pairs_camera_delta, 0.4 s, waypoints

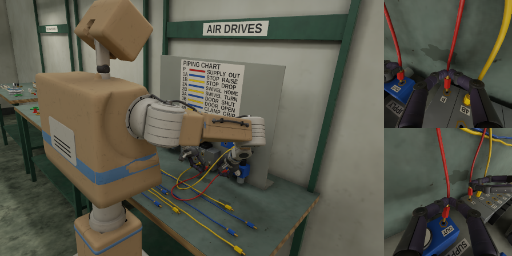R 141 220 1176, -29 57 77, -61 -73 32, 0, tips 0 -5 146, 0 6 148. L 48 219 1263, 47 84 25, -70 19 69, 0, tips 0 8 147, 0 -7 147. Base. Camera 631, 6 -95 -31

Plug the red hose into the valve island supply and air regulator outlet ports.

R: position x=+8 y=-1 z=+10 rotation rx=-0.1 ry=+0.0 rz=+0.0 grip=+1 thumb thumb_x=+0 thumb_y=+13 thumb_z=-6 index index_x=+0 index_y=-21 index_z=-11 | L: position x=+8 y=-2 z=+8 rotation rx=+0.2 ry=-0.2 rz=+0.2 thumb thumb_x=+0 thumb_y=-15 thumb_z=-8 index index_x=+0 index_y=+20 index_z=-10 | base forward=+0 left=-1 turn_left=+0.0
